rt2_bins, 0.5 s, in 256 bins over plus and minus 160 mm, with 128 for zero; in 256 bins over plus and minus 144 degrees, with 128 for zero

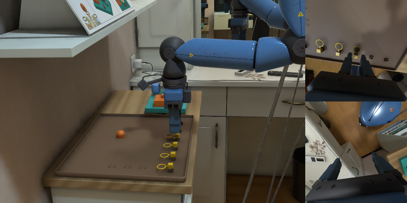R 334 -391 157, 0 0 -100, 0 100 0, 94. L 330 248 50, 0 0 -100, 34 -94 1, 27. Base. Camera -92 1110 481, 47 -81 -34, -87 -48 -5

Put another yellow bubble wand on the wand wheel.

0 128 128 128 128 128 128 0 128 128 115 128 128 128 255 128 128 128
